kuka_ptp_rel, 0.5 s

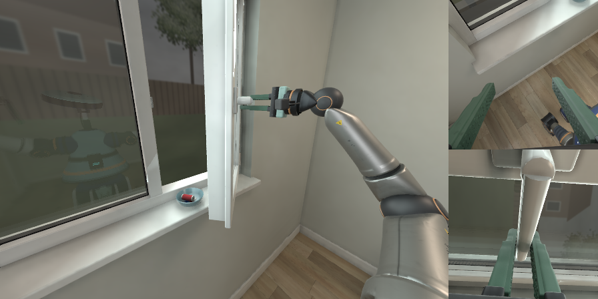R joints -9 93 60 98 -82 49 -83, 469 -444 435, 98 20 1, 0 -3 100, 17. L joints 138 57 -73 94 -63 106 25, 366 243 358, 49 -32 -81, -49 -87 5, 80. Torso joints 334. Camera 112 -60 422, 74 -62 -27, -64 -77 0

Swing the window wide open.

R: PTP_REL {A1 6.60, A2 -3.26, A3 3.36, A4 -22.75, A5 19.74, A6 19.03, A7 -29.03}
R: GRIP(0.0)
L: PTP_REL {A1 -0.03, A2 -0.09, A3 -0.04, A4 -0.06, A5 -0.04, A6 -0.03, A7 -0.01}
